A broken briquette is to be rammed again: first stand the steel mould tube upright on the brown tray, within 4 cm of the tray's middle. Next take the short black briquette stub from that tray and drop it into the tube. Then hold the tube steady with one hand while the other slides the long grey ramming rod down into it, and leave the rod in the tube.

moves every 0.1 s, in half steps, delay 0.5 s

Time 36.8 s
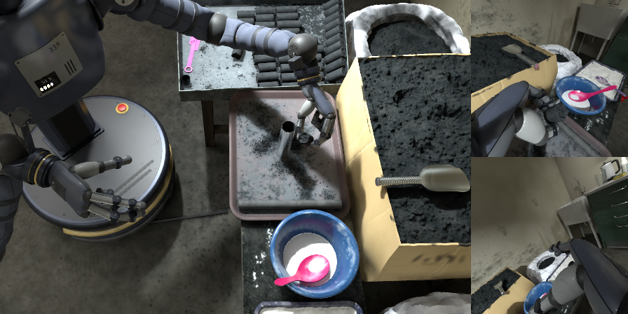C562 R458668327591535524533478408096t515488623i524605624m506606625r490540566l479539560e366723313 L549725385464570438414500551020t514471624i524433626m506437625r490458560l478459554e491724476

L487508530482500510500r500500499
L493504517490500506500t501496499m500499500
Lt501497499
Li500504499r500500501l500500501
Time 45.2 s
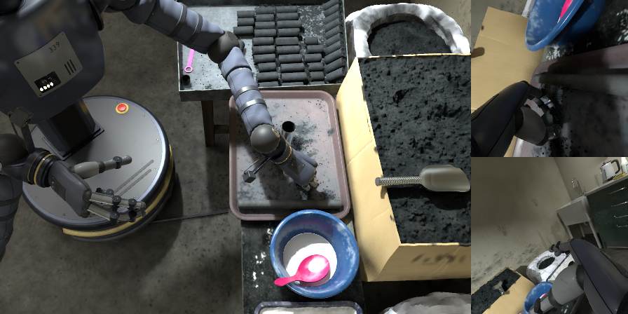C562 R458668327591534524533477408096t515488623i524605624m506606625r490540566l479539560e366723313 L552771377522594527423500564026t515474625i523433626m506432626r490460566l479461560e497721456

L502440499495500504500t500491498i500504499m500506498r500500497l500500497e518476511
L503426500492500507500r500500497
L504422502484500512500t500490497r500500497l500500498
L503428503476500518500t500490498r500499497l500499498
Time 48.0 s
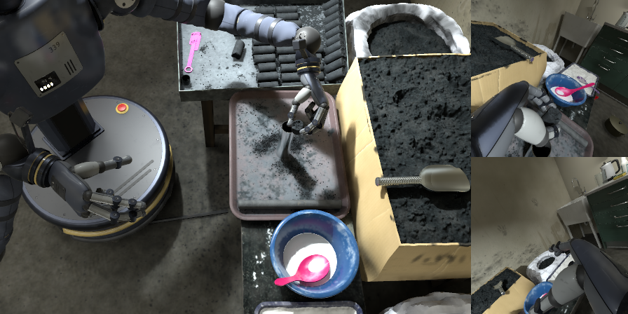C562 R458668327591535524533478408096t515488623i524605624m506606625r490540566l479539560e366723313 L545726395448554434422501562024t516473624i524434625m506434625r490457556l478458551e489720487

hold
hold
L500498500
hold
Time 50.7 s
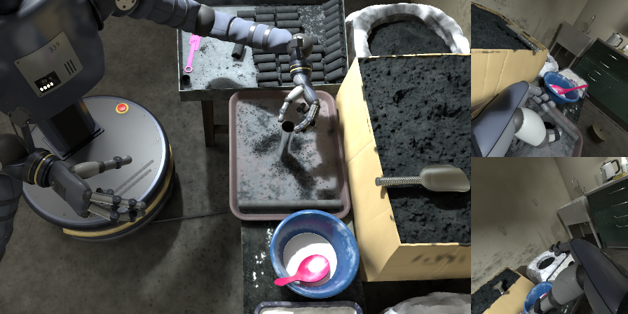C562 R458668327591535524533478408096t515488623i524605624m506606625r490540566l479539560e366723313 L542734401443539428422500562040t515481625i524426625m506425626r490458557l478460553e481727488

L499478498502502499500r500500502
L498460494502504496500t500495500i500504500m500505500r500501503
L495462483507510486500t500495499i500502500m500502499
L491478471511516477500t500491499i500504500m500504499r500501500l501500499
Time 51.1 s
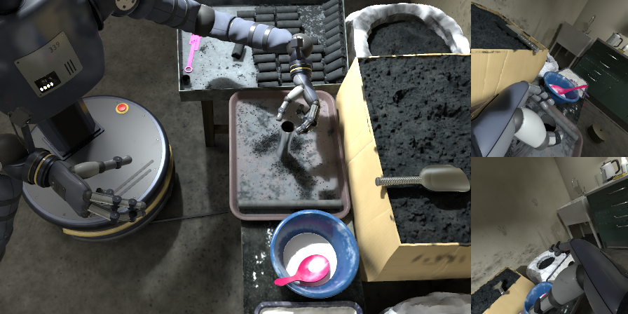C562 R458668327591535524533478408096t515488623i524605624m506606625r490540566l479539560e366723313 L542734401443539428422500562047t515485625i524422625m506421626r490459562l478460557e481727488

L490490464513520473500t500499500i500501500m500501500r500500501l501500500
L488498462513520473500t500495500i500503500m500504500r500500499
L487500464513520473500t500502500i500501500m500501500r500500501l500500501
L487500464513520473500
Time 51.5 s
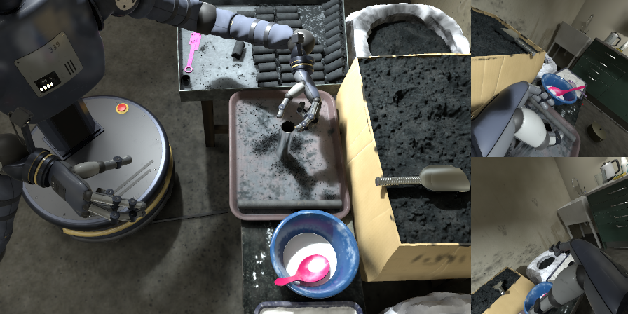C562 R458668327591535524533477408096t515488623i524605624m506606625r490540566l479539560e366723313 L542728400442542430423501564044t515483625i524424625m506424626r490459565l478461559e482725488

L488500462513520473500
L488500462513520473500
L487500464513520473500
L487502464513520473500
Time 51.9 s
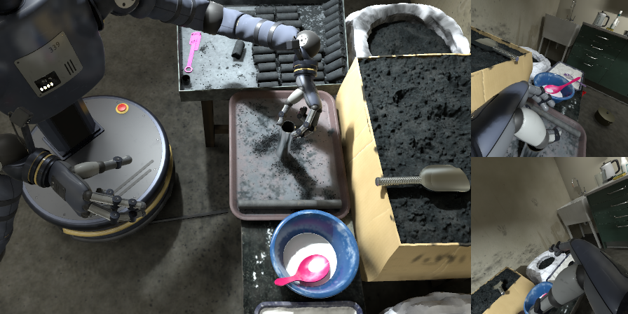C562 R458668327591535524533478408096t515488623i524605624m506606625r490540566l479539560e366723313 L539727393443559443434509575035t515477624i524426625m506427625r490460565l479461559e488722485

L487502464513520473500
L485504462513520473500
L485508462513520473500
L485512462513520473500
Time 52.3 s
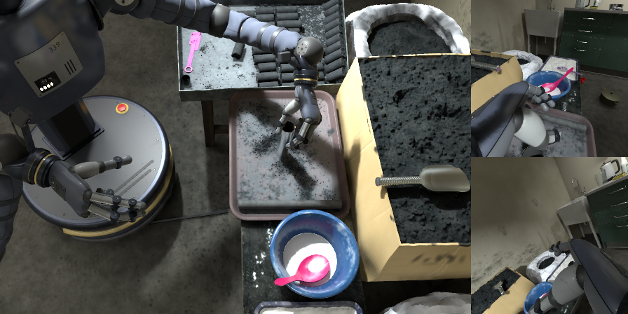C562 R458668327591535524533478408096t515488623i524605624m506606625r490540566l479539560e366723313 L537728386450576458449513585038t515480624i524427625m506427625r490460566l479461560e494719479

L485520462513520473500
L484532461513520473500
L483552459512518474500
L483570459512518474500
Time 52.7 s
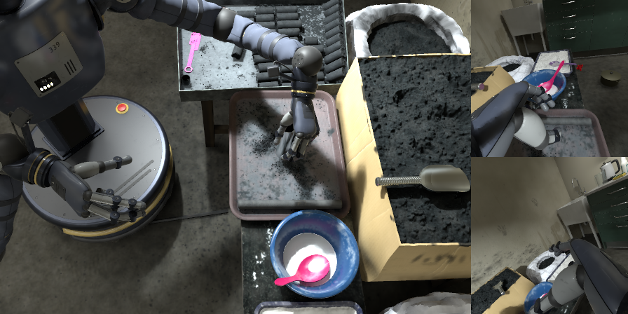C562 R458668327591535524533477408096t515488623i524605624m506606625r490540566l479539560e366723313 L534730378461588473465513593038t515480624i524427625m506427625r490460566l479461560e498716473

L483584459512518474500
L483586459510518475500
L485574465508516479500
L489554475507512483500
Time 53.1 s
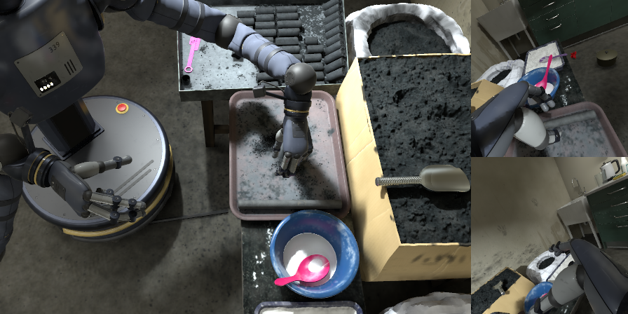C562 R458668327591535524533478408096t515488623i524605624m506606625r490540566l479539560e366723313 L532735370477597487482508598038t515480624i524427625m506427625r490460566l479461560e500715465

L495528488
hold
L500500500
L500500500
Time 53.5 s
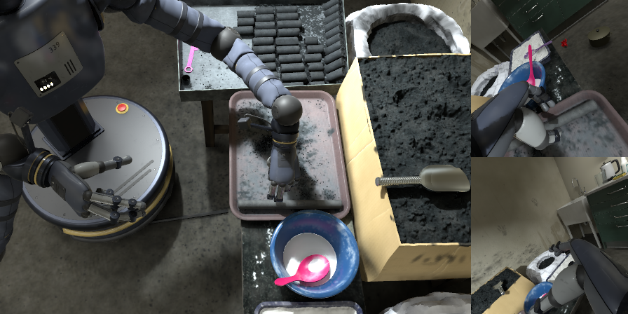C562 R458668327591535524533478408096t515488623i524605624m506606625r490540566l479539560e366723313 L529753362494600498496502600038t515480624i524427625m506427625r490460566l479461560e498719457

hold
hold
hold
L501500502
hold
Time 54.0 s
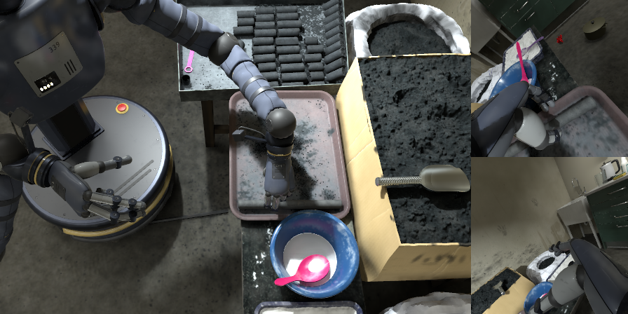C562 R458668327591535524533478408096t515488623i524605624m506606625r490540566l479539560e366723313 L528759360500600500500500600038t515480624i524427625m506427625r490460566l479461560e497721454

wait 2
L500510500
L500520500502500499500
L499528498
L499532498
L499536498
L500536497499500498500
L499530498
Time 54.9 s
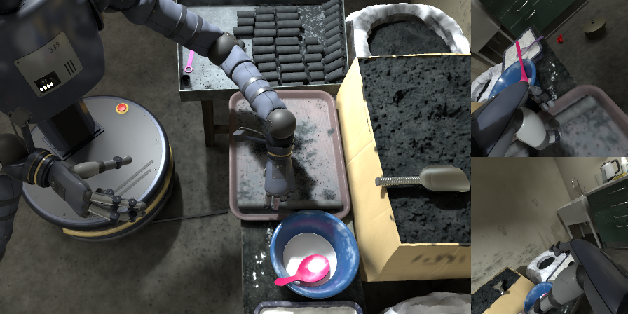C562 R458668327591535524533478408096t515488623i524605624m506606625r490540566l479539560e366723313 L528760360500600500500500600038t515480624i524427625m506427625r490460566l479461560e497721454

L500522500
L500512500
Lm500499501
hold
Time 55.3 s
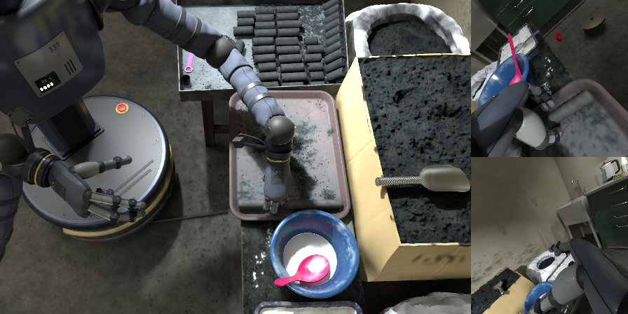C562 R458668327591535524533478408096t515488623i524605624m506606625r490540566l479539560e366723313 L528767360500600501500499600038t515480624i524427625m506427625r490460566l479461560e495723454

Lt500496500i500504500m500502501
Lt500489500i500512500m500511500
Lt500489500i500512500m500511500
Lt500490500i500508500m500498500
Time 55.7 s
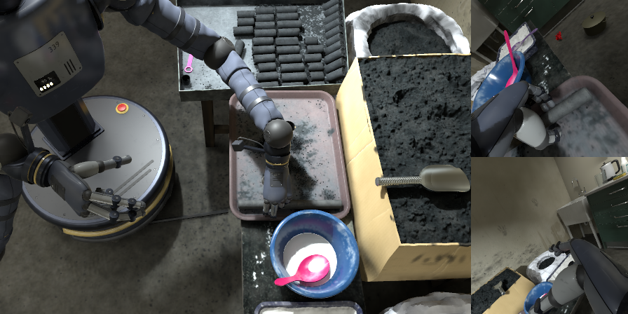C562 R457668328591534524533477408096t515488623i524605624m506606625r490540566l479539560e366723313 L528770359501600499500501600037t515480624i524427625m506428624r490460566l479461560e494724453

Lt500494498i499502499m500502499l500500499
Lt501483494i499506497m499508496r500500497l500500497
Lt502475490i498513495m499514495l501500497
Lr500500497
Lt503475491i498515495m499514495r500500497l501499498
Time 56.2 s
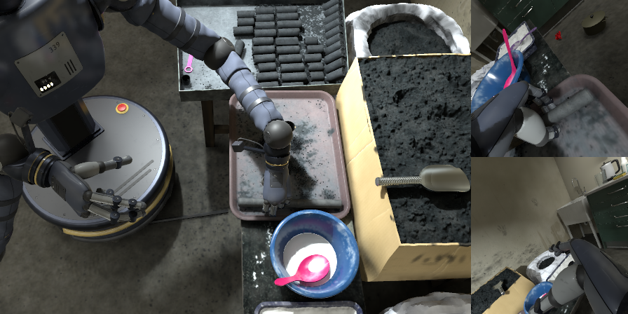C562 R458668327591535524533478408096t515488623i524605624m506606625r490540566l479539560e366723313 L528772359501600500500500600021t515472624i524436626m507436625r490460566l479461560e494725453

Lr500500497l500500498
Lr500500497l500500498
Lt503473490m500514495r500500497l500500498
hold
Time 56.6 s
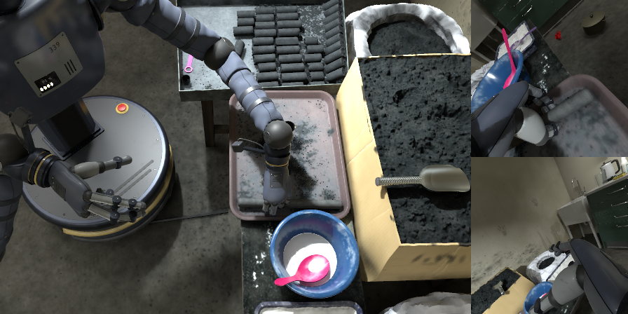C562 R458668327591535524533478408096t515488623i524605624m506606625r490540566l479539560e366723313 L528772359501600500500500600019t515470624i524436625m506435625r490460564l479461557e494725453

Lm500514494r500499498l500499498
hold
hold
L500496500m499514494r499499498l500499499
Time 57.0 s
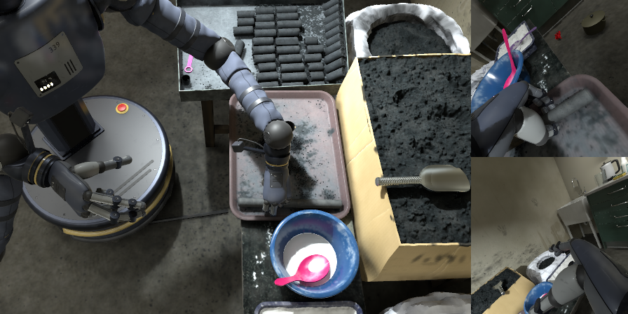C562 R458668327591535524533478408096t515488623i524605624m506606625r490540566l479539560e366723313 L528771359501600500500500600018t515470624i524437625m506436625r490460560l479460555e494725453

L500490500500500503500
L498480501495500510500
L497468503493500517500r500498499l500499499
L498454504490498525500
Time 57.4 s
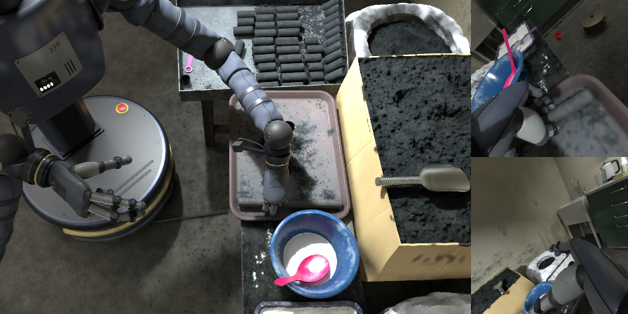C562 R458668327591535524533478408096t515488623i524605624m506606625r490540566l479539560e366723313 L528771359501600500500500600018t515470624i524437625m507437625r491459558l479460552e494725453

L500444503485498532500
L498444504482496531500
L497448503481494530500
L495454504478492530500
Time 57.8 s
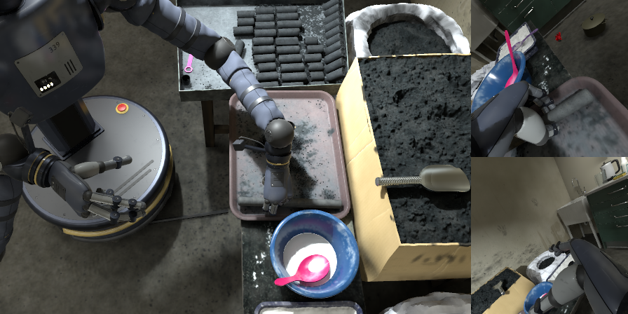C562 R458668327591535524533478408096t515488623i524605624m506606625r490540566l479539560e366723313 L528769359498600499500501600018t515470624i524437625m507437625r490459556l478459552e494724453

R501500502t500504501i500493501m500496500 L495458504478492530500
R513498512t500512501i500485501m500488500 L497460505477490528500
R525498523502498499500t500511501i500486501m500488500 L498460504477488528500
R536496535504496499500t500513500i500489500m500488500 L495464504478488527500
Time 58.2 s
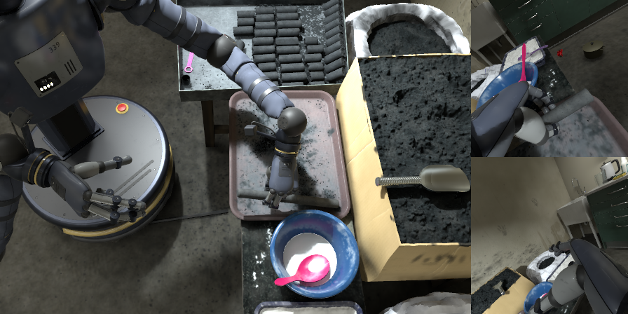C562 R458668327591535524533478408096t515488623i524605624m506606625r490540566l479539560e366723313 L527758360478597489497511599018t515470624i524437625m507437625r490457556l478458551e496723454

R544496541504494499500t500512500i500489500m500488500 L495464504478488527500
R549496547t500513500i500491500m500488500 L495466504478486527500
R553496552503494497500t500506500i500496500m501495500e561494521 L495468504481484527500
R555494553504494499500t500504500i500498500m501495500e554486513 L495468504481484527500
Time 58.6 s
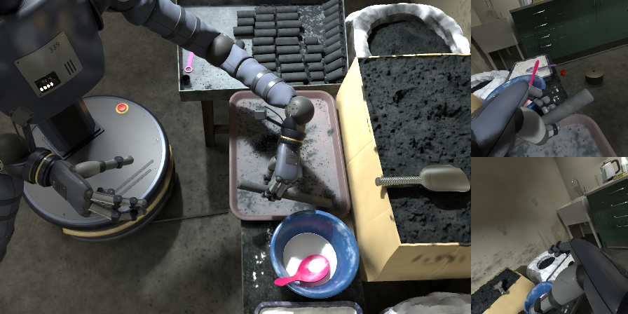C562 R459668328591535524533478408092t515493624i524597626m506601625r490540566l479539560e368723314 L525748360459587471487525596018t515470624i524437625m507437625r490457556l478458551e494724457

R555494550504492499500t500502500i500498500m500499500l500500499e545472500 L494464505481484527500
R553494552506492498500t500508499i500495499m500495499r500500498l500500498e536460487 L495456510483482529500
R555496550507490496500t500502500i500499500m500499500r500500499l500500499e531456481 L498444513487482530500e484510527
R555496550509488498500i500501500m500499500r500500501l500500501e530454482 L500428518490484530500e494498532
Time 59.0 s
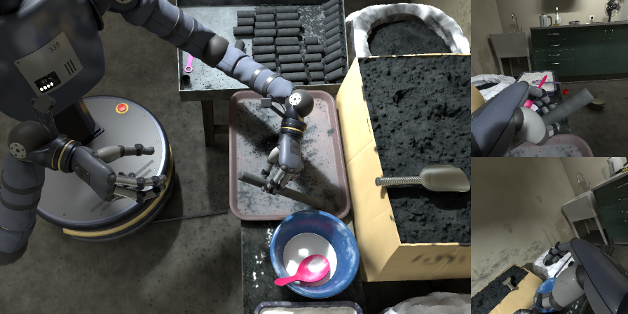C562 R468667337590533528536479409060t515509624i524582626m506585625r490540566l479539560e379723318 L524740360447571454471536589018t515470624i524437625m507437625r490457556l478458551e490728459

R555498550510486496500t500497500r500500501l500500501e529458488 L501414523491484532500e500492537
R555496550510484496500t500498500e532474504 L501410523494484532500e503490537
R554496549513482497500e534492521 L502410527495484534500
R555496548514480495500e534502529 L503412534494484532500
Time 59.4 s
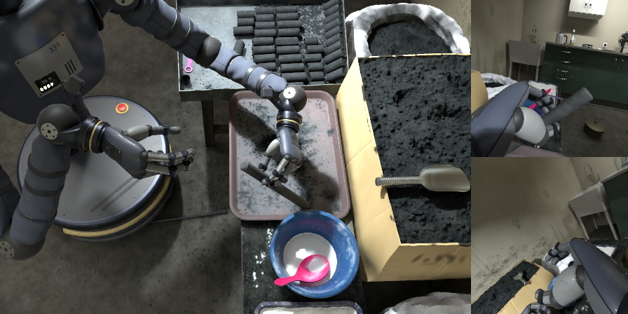C562 R480666348589531534540482410051t515514624i524579625m506581625r490540566l479539559e390718318 L523732361441552438453540579018t515470624i524437625m507437625r490457556l478458551e485733463

R556498549514480495500e532504530 L503414546494484532500
R556498549514478495500e532502530 L505422560494486532500
R554496549516478494500e529502530 L508432573494486529500
R550496544514480495500e528500529 L509438580494488527500
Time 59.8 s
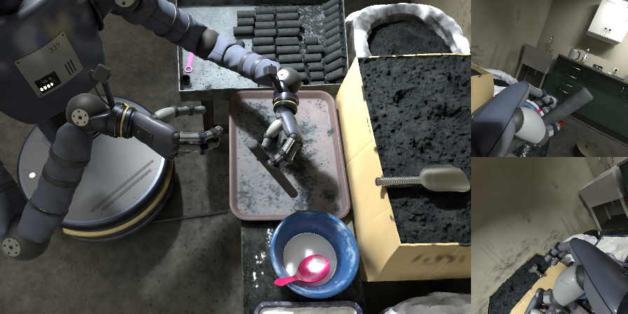C562 R492665360586526544549487414051t515514624i524580625m506580625r490540566l479539560e397710316 L523714365439533428435531569018t515470624i524437625m507437625r490457556l478458551e484731470

R547498541513482494500e524496524 L506442580496488525500
R540498534512484495500e519486510 L506452567496490522500
R531498526509488498500e514476498 L504464550496494517500
R516498512506492498500e507484496 L501482526
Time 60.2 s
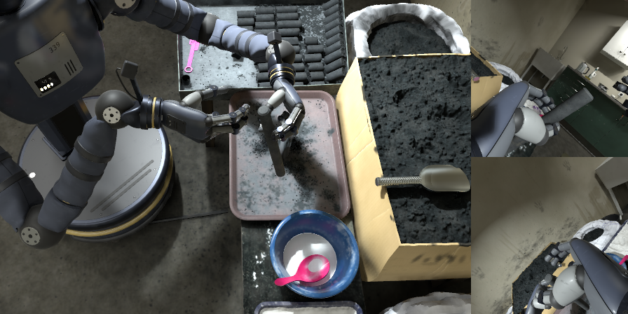C562 R504664371578518559561494421052t515513624i524580625m506580625r490540566l479539560e404710323 L524695374443516420421516559018t515470624i524437625m507437625r490457556l478458551e485727481

R505498503e502496499 L499494508
R500502497500500500500 L500498500498500501500
hold
R498498501 L500500500500500500500
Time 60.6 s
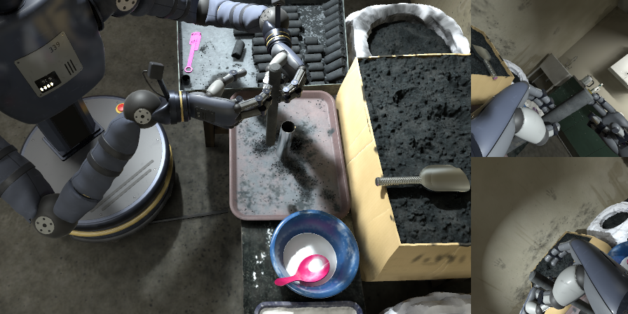C562 R514663381570509571572499430052t515513624i524580625m506580625r490540566l479539560e409708327 L526682391449503414414503551018t515470624i524437625m507437625r490457556l478458551e481722495

R501498504t500504500i500496500m500496500
R515496524494500500500t500506500i500497500m500497500e517470498
R531494545490500501500t500503500i500497500e531444499
R538496552491502502500t500506500i500497500m500497500r500500499e538436507
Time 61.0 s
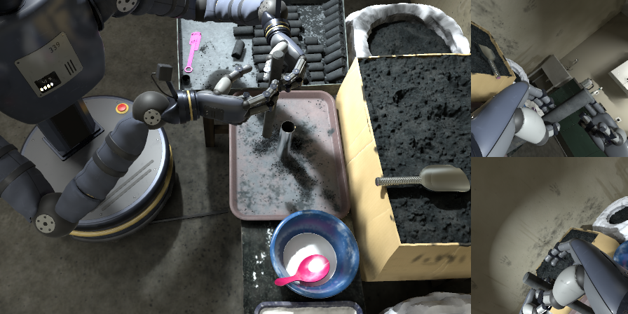C562 R516663382567507574574500433052t515513624i524580625m506580625r490540566l479539560e410706327 L526680394450500413413500550018t515470624i524437625m507437625r490457556l478458551e480721497

R538502546t501512498i500493499m500493499r500500497l500500497e533448513
R524502527498500501500t500499500i500499500m500499500r500501500l501500500e519470510
Ri500502500m500502500r500500501l500500501e507486502
R499500498
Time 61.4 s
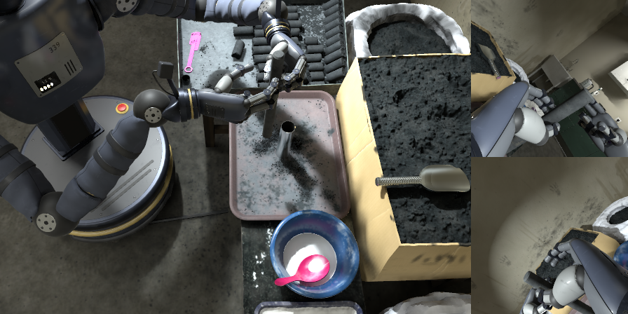C562 R518663384567508574574499433046t515516624i524578625m506578625r490540566l479539560e412704327 L526680394450500413413500550018t515470624i524437625m507437625r490457556l478458551e480721497

Rt500503500i500496500m500496500
Rt500512500i500488500m500488500
Ri500488500
Rt500511500i500490500m500490500
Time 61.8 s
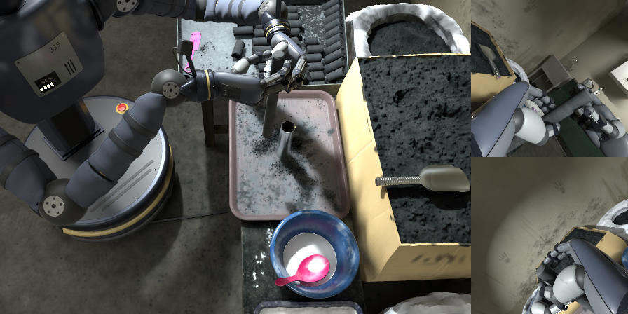C562 R525663394567511573574497433033t516525623i524572625m506573625r490540564l479539558e419693329 L527680394450500413413500550018t515470624i524437625m507437625r490457556l478458551e480721497

Rt500502499i500499499m500500499r500500499l501500499
Rt501513496i499496498m500496497r500500497l501500497
Rt502523491i498491496m499491495
Rt502523491i498489496m499489495r500500497l501500497
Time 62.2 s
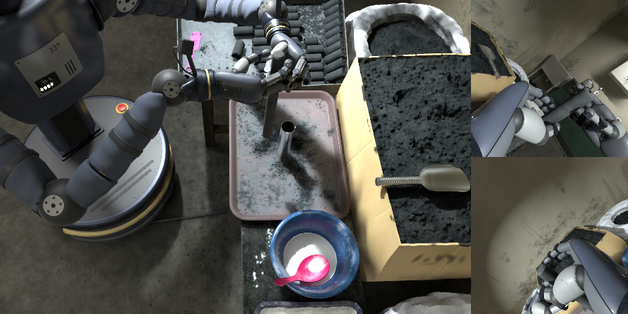C562 R525663394567512573574497433033t515522624i524571625m506571625r490540566l478539560e419693329 L527680394450500413413500550018t515470624i524437625m507437625r490457556l478458551e480721497

Rt503525491i498485496m499486495r500500497l501500498
Rt503524491r500500497l501500498
Rr500500497l500500498
Rr500500497l500500498 Lt502480493i498510497m499510496
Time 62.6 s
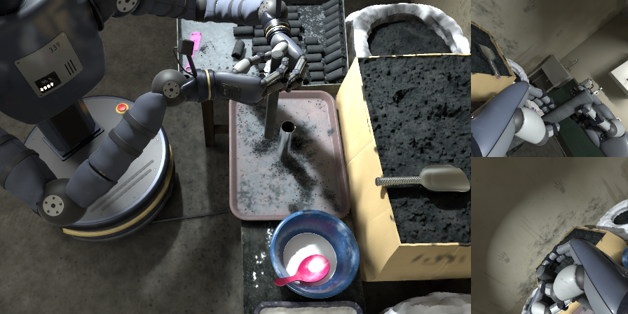C562 R525663394567512573574497433021t515529624i524565625m506566625r490540565l479539559e419693329 L527680394450500414414500550018t515470624i524437625m507437625r490457556l478458551e480721497

Lt501493498i499503499m500504499
Rt503523491i499487495m500488495r500501498l500501498 Lt500501500i500499500m500499500
Lt500502500i500498500m500498500
Rt502522492i498488496 Lt500502500i500497500m500497500
